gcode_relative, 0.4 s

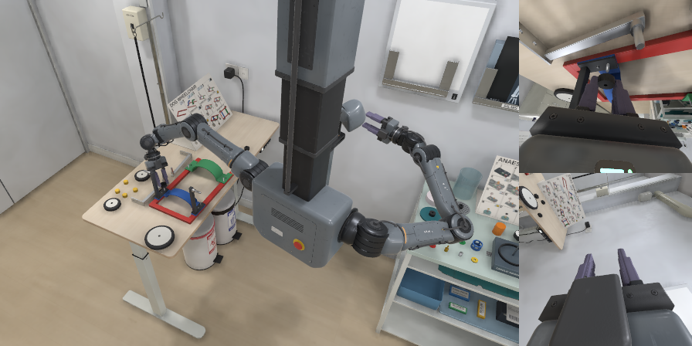R 512 28 1335, 9 99 6, 2 -6 100, 44. L -53 760 962, -16 -47 -87, 95 -32 0, 28. Base. Camera -818 -484 2228, 58 48 -66, 63 -77 -1

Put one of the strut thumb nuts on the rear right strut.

T2 G91 G1 X0.7 Y1.4 Z-1.9 A0.2 B-0.2 C0.0 S1.4
